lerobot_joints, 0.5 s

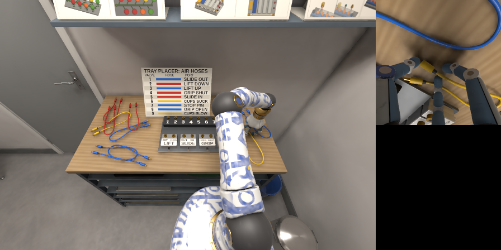R joints -10 64 -57 86 61 62 112, 560 -212 17, 4 0 -100, -99 -13 -4, 39, tips 0 -47 146, 15 9 146, -15 8 147. Torso joints 591. Base. Head 0 50. Camera 17 151 731, 64 0 -77, 0 -100 0
{"j1.pos": -10.5, "j2.pos": 64.5, "j3.pos": -56.9, "j4.pos": 85.6, "j5.pos": 60.7, "j6.pos": 61.9, "j7.pos": 111.8, "grip.pos": 27, "thumb_x.pos": 0.0, "thumb_y.pos": -47.1, "thumb_z.pos": 146.0, "index_x.pos": 15.3, "index_y.pos": 8.8, "index_z.pos": 146.5, "middle_x.pos": -15.1, "middle_y.pos": 8.4, "middle_z.pos": 146.6, "t1.pos": 591.4, "forward.pos": 0.0, "left.pos": 0.0, "turn_left.pos": 0.0, "pan.pos": 0.0, "tilt.pos": 50.0}

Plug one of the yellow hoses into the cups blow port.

{"j1.pos": -10.4, "j2.pos": 64.6, "j3.pos": -56.9, "j4.pos": 85.4, "j5.pos": 60.5, "j6.pos": 62.0, "j7.pos": 112.0, "grip.pos": 26, "thumb_x.pos": 0.0, "thumb_y.pos": -51.2, "thumb_z.pos": 146.7, "index_x.pos": 12.3, "index_y.pos": 6.8, "index_z.pos": 146.5, "middle_x.pos": -12.1, "middle_y.pos": 6.4, "middle_z.pos": 146.6, "t1.pos": 591.3, "forward.pos": 0.1, "left.pos": -0.1, "turn_left.pos": 0.0, "pan.pos": 0.0, "tilt.pos": 50.0}
